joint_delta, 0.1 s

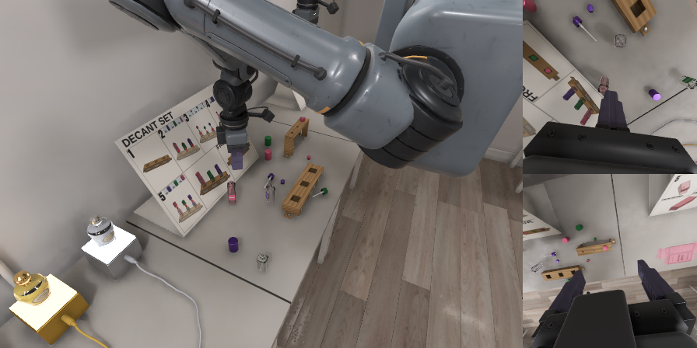R joints -14 135 20 121 -64 36 144, 396 -359 1137, 0 0 -100, 0 -100 0, 94. L joints 120 19 -128 121 -53 11 -136, 390 103 957, 0 0 -100, -62 79 0, 0. Torso joints 496. Camera 46 624 1440, 35 -68 -64, -89 -46 0

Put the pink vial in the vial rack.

L496497497494502499489542
